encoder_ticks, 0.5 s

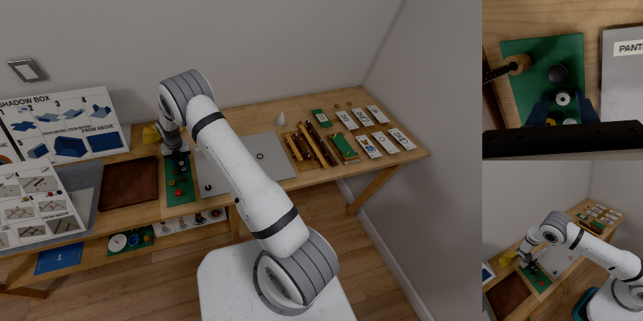R joints -24 60 83 0 36 24, 623 255 19, 1 0 -100, 1 -100 0, 41. Torso joints 580. Base. Head -14 53. Camera -4 132 803, 58 -14 -80, -24 -97 0
1770,2732,2995,2046,2461,2321,41,580,0,0,2048,1889,2651

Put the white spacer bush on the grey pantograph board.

1770,2733,2994,2046,2462,2321,1,580,0,0,2048,1890,2651
